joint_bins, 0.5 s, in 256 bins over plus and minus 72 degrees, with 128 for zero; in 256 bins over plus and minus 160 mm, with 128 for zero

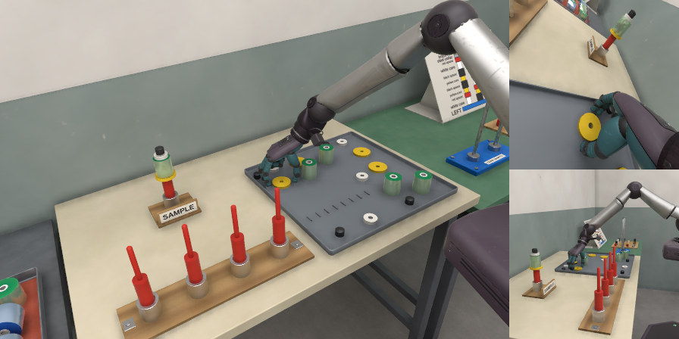R joints -16 59 19 74 30 30 -81, 564 372 18, 1 0 -100, 17 98 1, 62, tips 15 8 124, 24 85 125, 6 85 125, -10 40 66, -21 39 60. Torso joints 631. Base. Camera -308 597 628, 83 -14 -53, -21 -97 -7

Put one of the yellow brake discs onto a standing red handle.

129 128 129 129 128 128 127 100 128 133 128 128 120 128 128 120 128 128 128 128 128 128 128 128 128 128 128
